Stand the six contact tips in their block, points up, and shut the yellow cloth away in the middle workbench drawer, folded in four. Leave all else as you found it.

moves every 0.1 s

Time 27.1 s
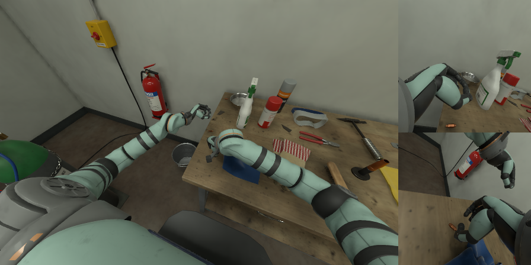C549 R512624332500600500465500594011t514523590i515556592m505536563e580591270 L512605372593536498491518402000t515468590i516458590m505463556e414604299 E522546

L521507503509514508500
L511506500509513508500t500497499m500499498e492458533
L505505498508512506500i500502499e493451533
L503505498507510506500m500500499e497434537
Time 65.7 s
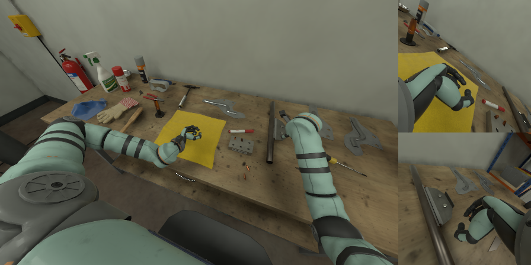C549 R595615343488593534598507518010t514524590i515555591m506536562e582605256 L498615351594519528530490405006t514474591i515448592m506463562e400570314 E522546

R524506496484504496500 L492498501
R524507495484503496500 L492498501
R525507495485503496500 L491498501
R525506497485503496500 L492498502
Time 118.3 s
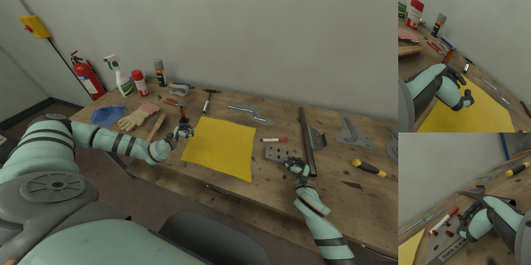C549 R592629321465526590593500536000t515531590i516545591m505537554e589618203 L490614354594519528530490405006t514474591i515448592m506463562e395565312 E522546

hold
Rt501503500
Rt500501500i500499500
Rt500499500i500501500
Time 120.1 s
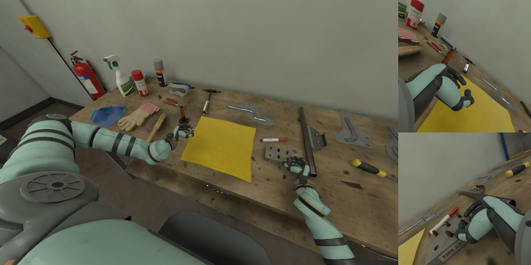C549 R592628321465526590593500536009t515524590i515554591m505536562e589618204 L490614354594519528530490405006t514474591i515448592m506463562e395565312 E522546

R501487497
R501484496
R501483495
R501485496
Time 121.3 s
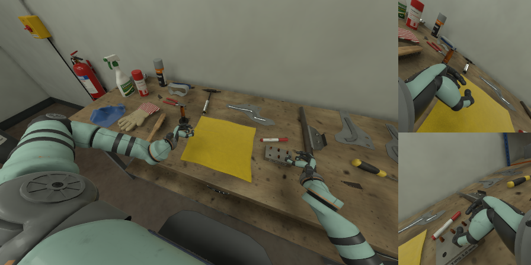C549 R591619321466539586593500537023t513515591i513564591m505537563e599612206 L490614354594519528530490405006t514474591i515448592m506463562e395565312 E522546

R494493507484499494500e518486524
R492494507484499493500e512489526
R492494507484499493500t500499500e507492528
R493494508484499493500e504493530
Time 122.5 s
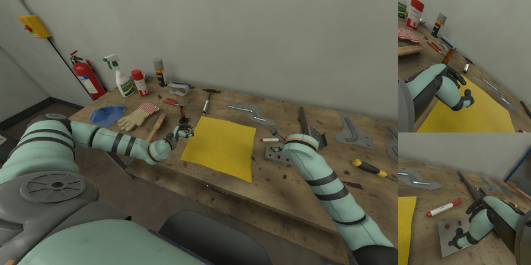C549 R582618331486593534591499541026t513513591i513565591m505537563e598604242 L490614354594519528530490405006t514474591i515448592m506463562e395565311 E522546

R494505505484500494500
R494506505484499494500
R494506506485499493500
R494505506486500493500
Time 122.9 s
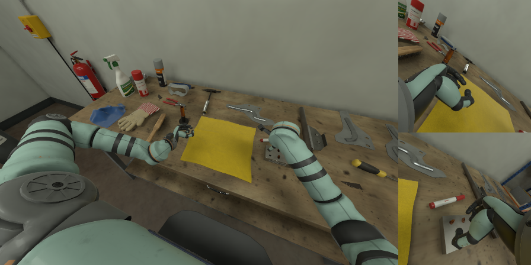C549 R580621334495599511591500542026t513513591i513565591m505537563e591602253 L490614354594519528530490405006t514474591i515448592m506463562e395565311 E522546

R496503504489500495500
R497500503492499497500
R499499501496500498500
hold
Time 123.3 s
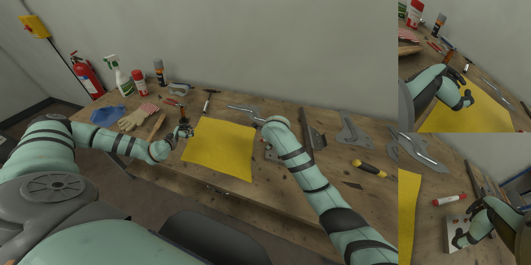C549 R578622335500600500591500542026t513513591i513565591m505537563e586600259 L490614354594519528530490405006t514474591i515448592m506463562e395565311 E522546

hold
hold
hold
R501506498
R502513497
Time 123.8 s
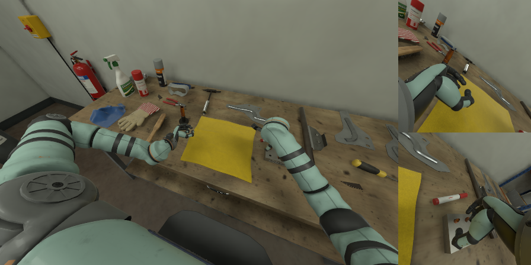C549 R579624335500600500591500542026t513513591i513565591m505537563e586600259 L490614354594519528530490405006t514474591i515448592m506463562e395565311 E522546

R502511497
R501506497
R501502495
R501500493e505501496
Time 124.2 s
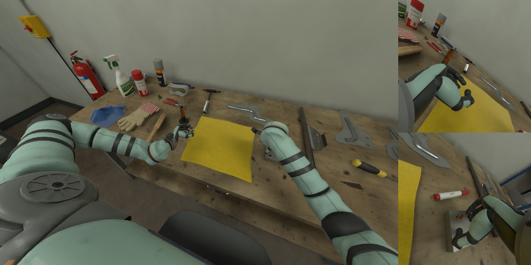C549 R579627334500600500591500542026t513513591i513565591m505537563e587601257 L490614354594519528530490405006t514474591i515448592m506463562e395565311 E522546

R502499493
R503499494
hold
R500498499
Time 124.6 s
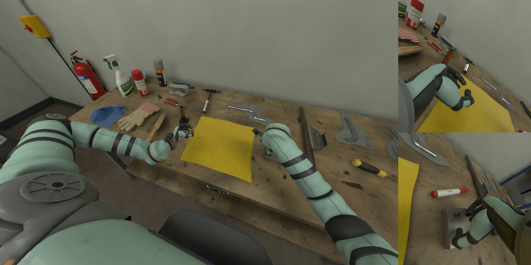C549 R580627332500600500591500542026t513513591i513565591m505537563e588602256 L490614354594519528530490405006t514474591i515448592m506463562e395565311 E522546

R499494502
R500491503
R504490501
R510490498
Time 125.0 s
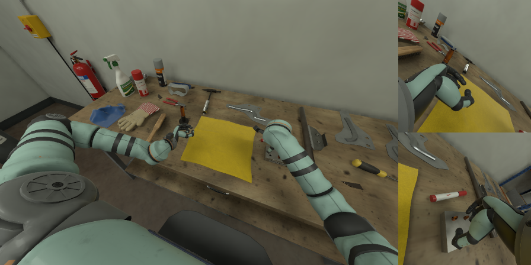C549 R581624333500600500591500542026t513513591i513565591m505537563e588601257 L490614354594519528530490405006t514474591i515448592m506463562e395565311 E522546

R516493495
R518497493
R512498495
hold
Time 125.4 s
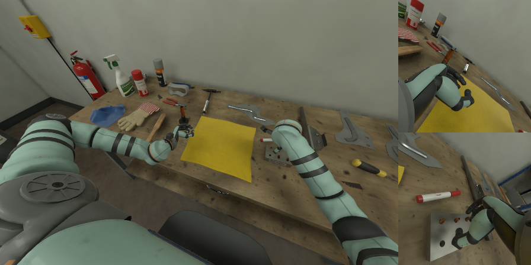C549 R586623332500600500591500542026t513513591i513565591m505537563e591600255 L490614354594519528530490405006t514474591i515448592m506463562e395565311 E522546

R500499499
hold
R500500499
R500504498
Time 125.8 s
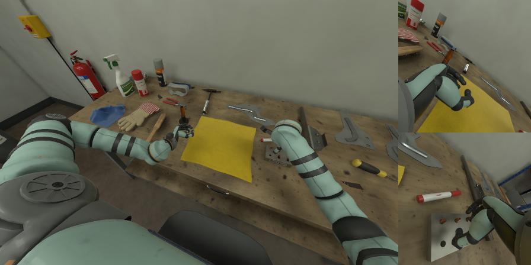C549 R586624332500600500591500542026t513513591i513565591m505537563e592600255 L490614354594519528530490405006t514474591i515448592m506463562e395565311 E522546

R501509497
R501508498
R502505497
R502502495
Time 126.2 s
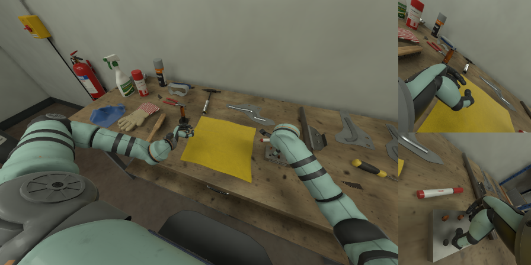C549 R587627331500600500591500542026t513513591i513565591m505537563e592601253 L490614354594519528530490405006t514474591i515448592m506463562e395565311 E522546

R503500494e506499496
R503499494
R503499494
R503499496
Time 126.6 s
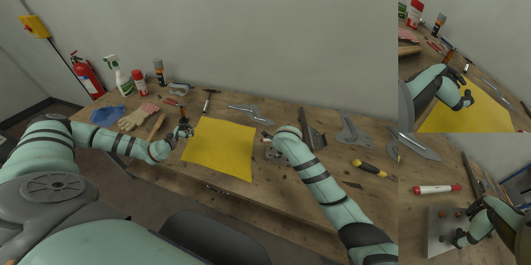C549 R588628329500600500591500542026t513513591i513565591m505537563e594601251 L490614354594519528530490405006t514474591i515448592m506463562e395565311 E522546

R501497498
R499494502
R499490504
R504489501
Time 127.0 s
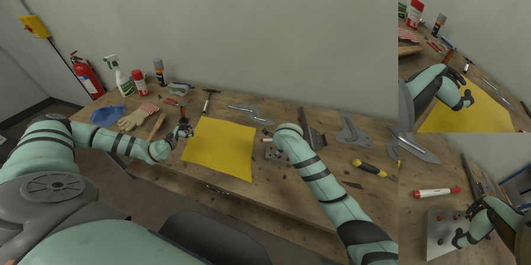C549 R588625330500600500591500542026t513513591i513565591m505537563e593601253 L490614354594519528530490405006t514474591i515448592m506463562e395565311 E522546

R510490497
R517492495
R521497494
R514504496
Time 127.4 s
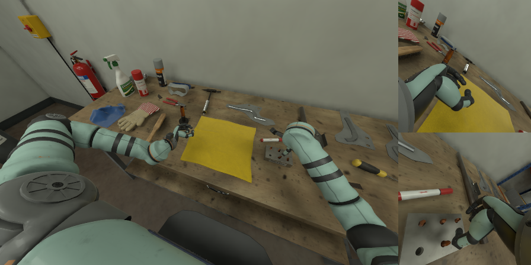C549 R595623329500600500591500542026t513513591i513565591m505537563e597599251 L490614354594519528530490405006t514474591i515448592m506463562e395565311 E522546

R505509498
R501508498
R500505497
R501502495
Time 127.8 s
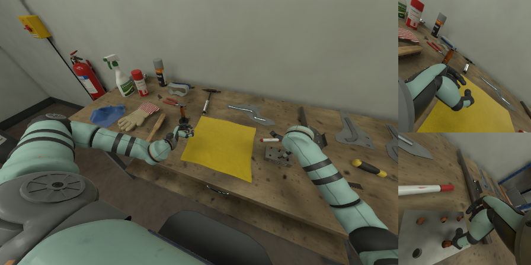C549 R596627328500600500591500542026t513513591i513565591m505537563e598600249 L490614354594519528530490405006t514474591i515448592m506463562e395565311 E522546

R503500493
R503499492
R502499493e505498496
Re504497499
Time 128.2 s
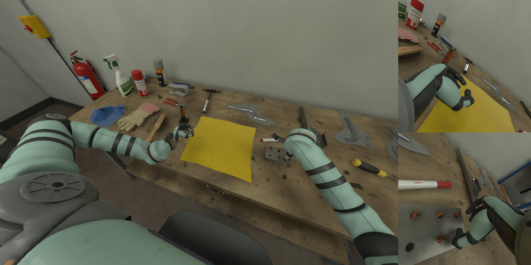C549 R597627325500600501591500542026t513513591i513565591m505537563e599600247 L490614354594519528530490405006t514474591i515448592m506463562e395565311 E522546

R500498499
R499495501
R498490503
R498484502
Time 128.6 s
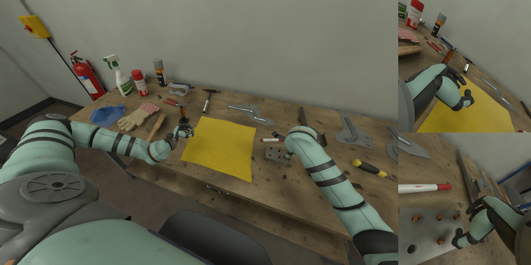C549 R596624327500600500591500542026t513513591i513565591m505537563e599600248 L490614354594519528530490405006t514474591i515448592m506463562e395565311 E522546

R499481500
R499487500
hold
R500498499
hold
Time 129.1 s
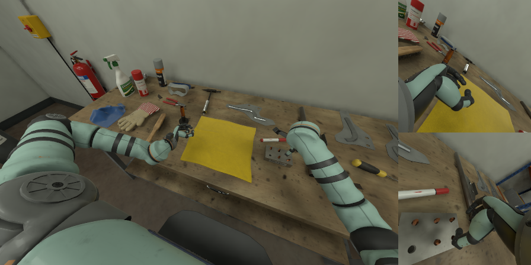C549 R596620327500600500591500542026t513513591i513565591m505537563e598599249 L490614354594519528530490405006t514474591i515448592m506463562e395565311 E522546

R501498497
R505499491
R508501485
R510504483
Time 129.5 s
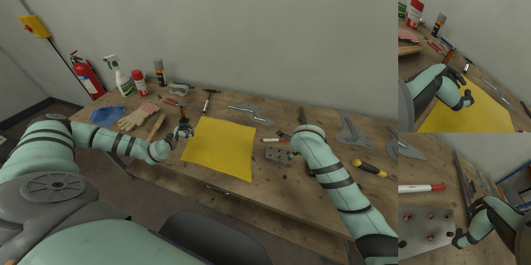C549 R598621323500600501591500542026t513513591i513565591m505537563e600600246 L490614354594519528530490405006t514474591i515448592m506463562e395565311 E522546

R510506486
R507508491
R504509496
R501508499
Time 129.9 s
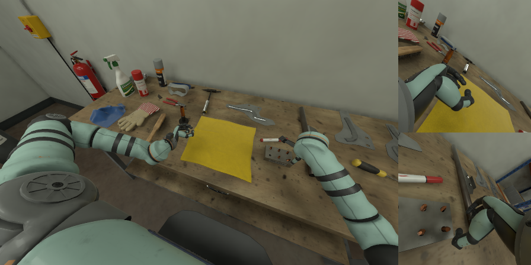C549 R601625320500600500591500542026t513513591i513565591m505537563e602601242 L490614354594519528530490405006t514474591i515448592m506463562e395565311 E522546

R500506501
R500503500
hold
hold
hold
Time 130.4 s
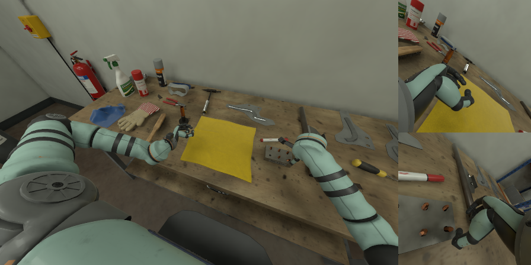C549 R601627320500600500591500542026t513513591i513565591m505537563e602601241 L490614354594519528530490405006t514474591i515448592m506463562e395565311 E522546

R498499501
R497499503
R497499502
R497498501
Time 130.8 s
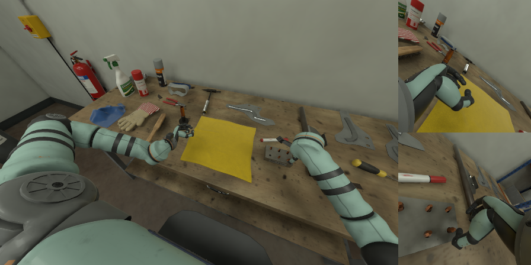C549 R600627321500600500591500542026t513513591i513565591m505537563e601601242 L490614354594519528530490405006t514474591i515448592m506463562e395565311 E522546

R498498501
R498499500
hold
R500498499
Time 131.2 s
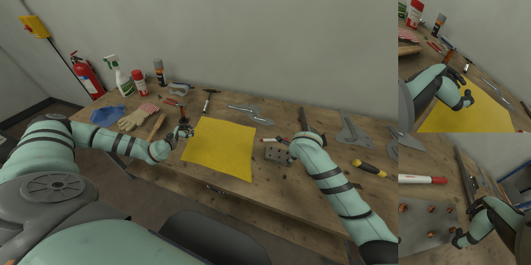C549 R599627322500600500591500542026t513513591i513565591m505537563e600602243 L490614354594519528530490405006t514474591i515448592m506463562e395565311 E522546

R502495497e504497499
R503491494
R504485493
R504481494
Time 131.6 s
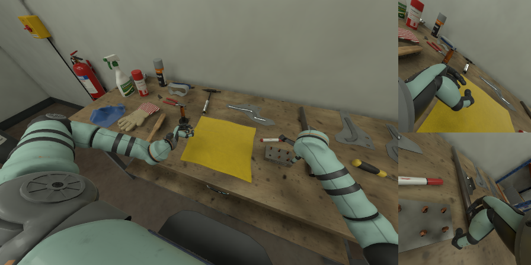C549 R600622320500600501591500542026t513513591i513565591m505537563e602601242 L490614354594519528530490405006t514474591i515448592m506463562e395565311 E522546

R503487496
R501495498
hold
hold
R499492496500496500500
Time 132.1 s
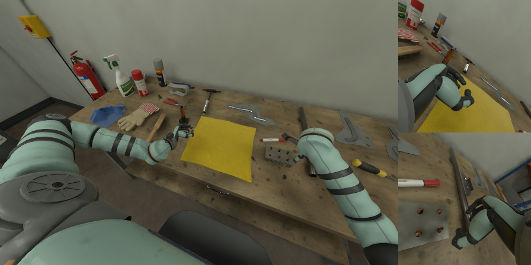C549 R601620320500600500591500542026t513513591i513565591m505537563e602601242 L490614354594519528530490405006t514474591i515448592m506463562e395565311 E522546

R497484492500492500500
R495477488500489500500
R492473484500487500500e511494491
R488476477500486500500
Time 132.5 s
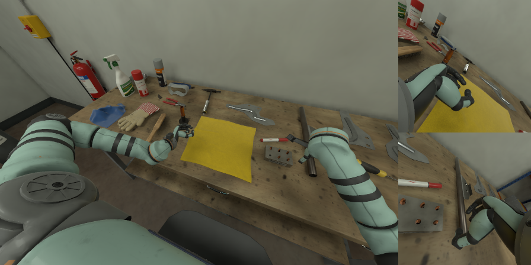C549 R598611315500600501583500556026t513513591i513565591m505537563e606599239 L490614354594519528530490405006t514474591i515448592m506463562e395565311 E522546

R485481472500486500500
R482485470499487500500
R480487469499487501500
R480488468499487501500
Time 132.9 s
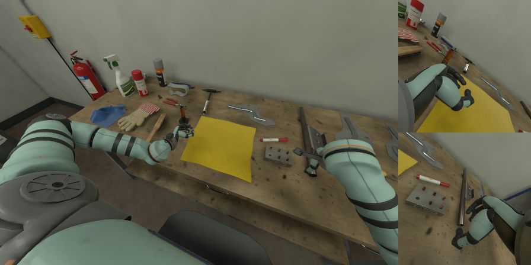C549 R591605302500600501569499572026t513513591i513565591m505537563e609600230 L490614354594519528530490405006t514474591i515448592m506463562e395565312 E522546

R481489470499488500500e513491483
R486491476499490500500e517484486
R491494483499493501500e512488491
R495497491e505495496
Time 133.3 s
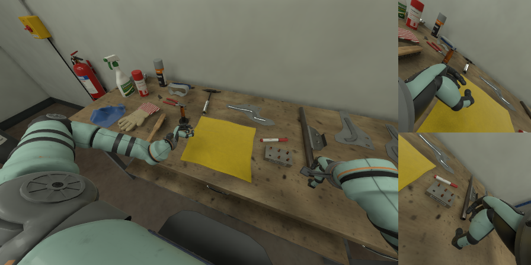C549 R585601291500600501557499582026t513513591i513565591m505537563e614596224 L490614354594519528530490405006t514474591i515448592m506463562e395565312 E522546

Re502498499
hold
hold
E503499
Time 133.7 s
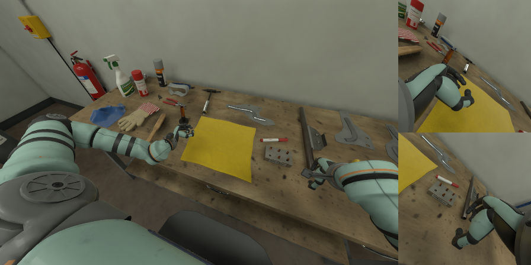C549 R585601291500600500557500582026t513513591i513565591m505537563e614595224 L490614354594519528530490405006t514474591i515448592m506463562e395565312 E522546

E519494
R500499499 E548485
E581475
E607466
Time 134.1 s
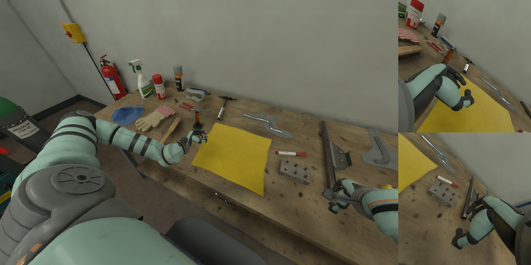C546 R594602274500600500570500571026t513513591i513565591m505537563e612597203 L511615353598519511513490401006t514474591i515448592m506463562e411566327 E532543

E620462
E615463
E593470
E558482
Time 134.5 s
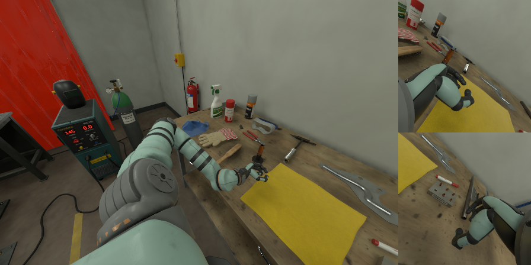C536 R604606221500600500596500529026t513513591i513565591m505537563e585600150 L569619330591519463465490407006t514474591i515448592m506463562e468570355 E560534

hold
hold
hold
hold
